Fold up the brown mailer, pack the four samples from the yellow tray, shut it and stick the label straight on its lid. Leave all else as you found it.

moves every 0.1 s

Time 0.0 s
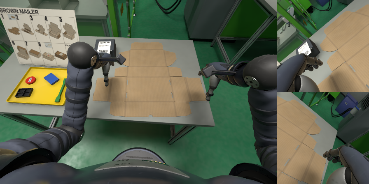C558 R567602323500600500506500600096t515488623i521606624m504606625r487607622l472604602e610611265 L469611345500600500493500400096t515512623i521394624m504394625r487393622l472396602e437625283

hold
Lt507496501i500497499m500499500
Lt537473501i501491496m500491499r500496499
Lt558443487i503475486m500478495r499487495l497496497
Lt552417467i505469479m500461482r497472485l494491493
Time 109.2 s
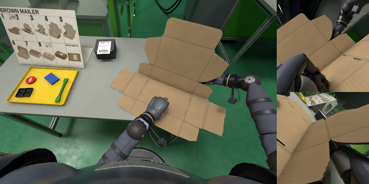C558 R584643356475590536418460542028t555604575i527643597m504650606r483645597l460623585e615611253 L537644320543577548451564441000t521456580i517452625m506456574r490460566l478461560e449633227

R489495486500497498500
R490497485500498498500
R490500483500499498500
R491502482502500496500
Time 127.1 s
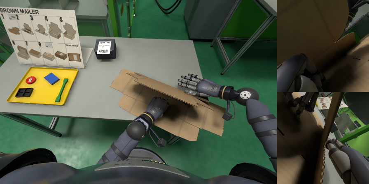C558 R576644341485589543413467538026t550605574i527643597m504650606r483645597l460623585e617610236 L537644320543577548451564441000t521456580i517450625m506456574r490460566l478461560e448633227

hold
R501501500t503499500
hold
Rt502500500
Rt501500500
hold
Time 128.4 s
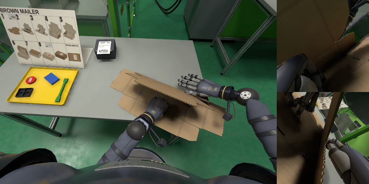C558 R576644341485589543413467538026t549606574i527643597m504650607r483645597l460623585e618610236 L537644320543577548451564441000t521456580i517450625m506456574r490460566l478461560e448633227

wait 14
Rt502499501
hold
hold
hold
Rt502499500
hold
hold
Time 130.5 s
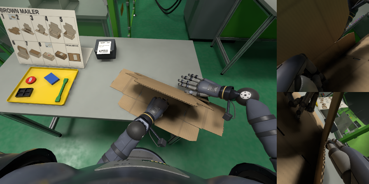C558 R576644341485589543413467537026t549605574i527643597m504650606r483645597l460623585e618610236 L537644320543577548451564441000t521456580i517450625m506456574r490460566l478461560e448633227

hold
Rt501500500
hold
hold
Rt502499500
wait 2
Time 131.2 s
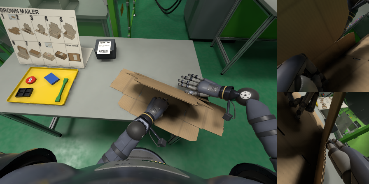C558 R576644341485589543413467537026t548606574i527643597m504650606r483645597l460623585e618610236 L537644320543577548451564441000t521456580i517450625m506456574r490460566l478461560e448633227

hold
Rt503499500
Rt502500501
Rt503499501
Rt502500501
Rt502499500
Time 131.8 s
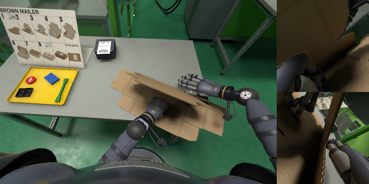C558 R576644341485589543413467537026t549606574i527643597m504650606r483645597l460623585e618610236 L537644320543577548451564441000t521456580i517450625m506456574r490460566l478461560e448633227

hold
hold
Rt501499500
hold
hold
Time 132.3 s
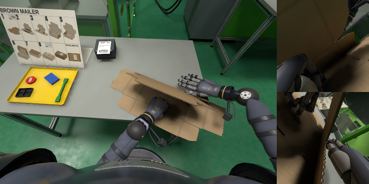C558 R576644341485589543413467537026t548606574i527643597m504650606r483645597l460623585e618610236 L537644320543577548451564441000t521456580i517450625m506456574r490460566l478461560e448633227

Rt501500501
hold
Rt500500501
Rt501500500
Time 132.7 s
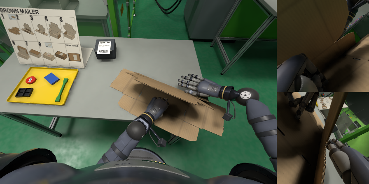C558 R576644341485589543413467537025t548606575i527643597m504650606r483645597l460623585e618610236 L537644320543577548451564441000t521456580i517450625m506456574r490460566l478461560e448633227

hold
Rt503499500
hold
Rt504499500
Rt504499500
hold
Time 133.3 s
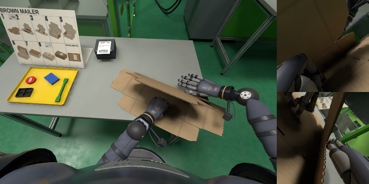C558 R576644341485589543413467538025t548606574i527643597m504650606r483645597l460623585e618610236 L537644320543577548451564441000t521456580i517450625m506456574r490460566l478461560e448633227

Rt505498500
Rt505498500
hold
Rt504499500
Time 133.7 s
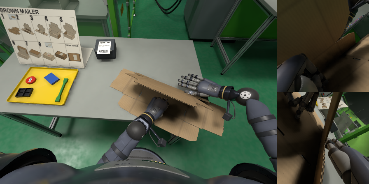C558 R576644341485589543413467538026t550605574i527643597m504650606r483645597l460623585e618610236 L537644320543577548451564441000t521456580i517450625m506456574r490460566l478461560e448633227

hold
hold
Rt503499500
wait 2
Rm500499500
Rt502499500m500503496
Rt502500500
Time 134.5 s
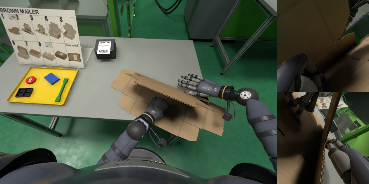C558 R576644341486589543413468538025t550605574i527643597m504648608r483645597l460623585e618610236 L537644320543577548451564441000t521456580i517450625m506456574r490460566l478461560e448633227

hold
hold
Rt504498499
Rt503499499
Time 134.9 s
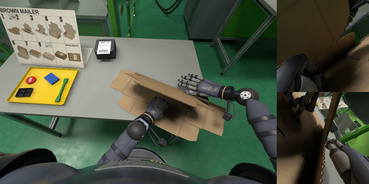C558 R576644341486589543413468538026t550606574i527643597m504650606r483645597l460623585e618610236 L537644320543577548451564441000t521456580i517450625m506456574r490460566l478461560e448633227

Rt505498499
hold
R500501501
Rt504499500
